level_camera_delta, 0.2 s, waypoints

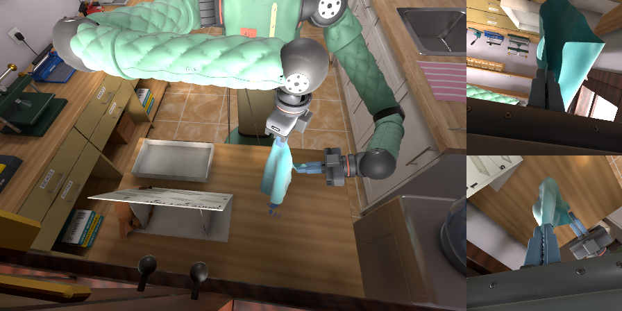R 98 440 312, 0 100 0, 58 0 81, 2. L 186 621 329, -93 34 15, -17 -3 -99, 2. Base. Camera 868, -4 85 53, 100 5 0

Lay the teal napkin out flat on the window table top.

R497506497500515500498 L514499493498499493498 B500500500
